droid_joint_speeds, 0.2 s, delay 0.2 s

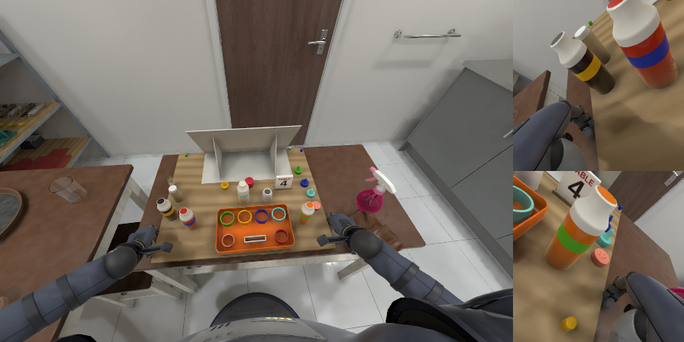R joints -23 44 -15 121 3 -56 48, 368 -307 15, 1 -4 -100, 99 -11 1, 59, tips 2 16 122, 12 97 123, 3 85 125, -10 40 65, -21 39 59. L joints -6 63 -39 119 1 -56 76, 380 329 15, 0 5 -100, -98 -20 -1, 57, tips -5 -20 121, 13 -99 123, 4 -84 125, -10 -41 65, -21 -39 59. Torso joints 745. Base. Camera 128 -7 701, 63 -6 -77, -9 -100 0

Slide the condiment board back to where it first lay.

[-0.03, 0.01, 0.01, 0.01, -0.01, 0.01, 0.01, 0.39, 0.000, 0.000, 0.000, 0.000, 0.000, 0.000, 0.000, 0.000, 0.000, 0.000, 0.000, 0.000, 0.000, 0.000, 0.000, -0.02, 0.01, 0.00, 0.01, -0.01, 0.00, 0.01, 0.38, 0.000, 0.000, 0.000, 0.000, 0.000, 0.000, 0.000, 0.000, 0.000, 0.000, 0.000, 0.000, 0.000, 0.000, 0.000, 0.000, 0.000, 0.000, 0.00]
